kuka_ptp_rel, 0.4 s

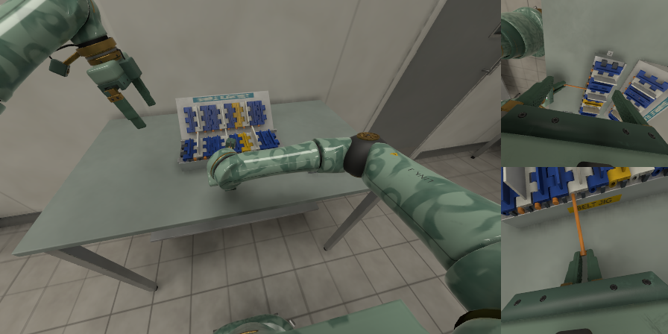R joints 84 16 -94 102 70 -100 120, 537 -15 903, 57 2 -82, 2 -100 -1, 10. L joints 105 22 -70 53 141 -133 -7, 617 175 1128, 0 -21 -98, 100 0 0, 110. Torso joints 305. Base. Head -11 46. Camera 158 -16 1342, 68 -14 -72, -20 -98 0

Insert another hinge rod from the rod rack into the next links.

R: PTP_REL {A1 -0.02, A2 -1.10, A3 1.33, A4 -6.25, A5 -0.92, A6 4.14, A7 -6.15}
R: GRIP(0.5)
